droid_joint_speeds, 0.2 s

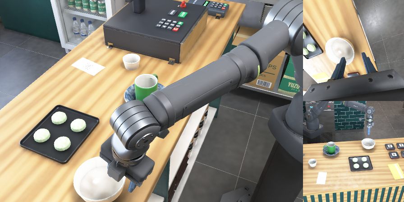R joints -12 49 48 -12 78 -21, 724 100 121, 12 -19 -97, -56 80 -22, 50. Camera 791 494 729, -25 -69 -67, -94 35 -1

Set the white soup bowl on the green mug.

[0.02, 0.04, 0.06, 0.00, -0.10, 0.00, 0.55]
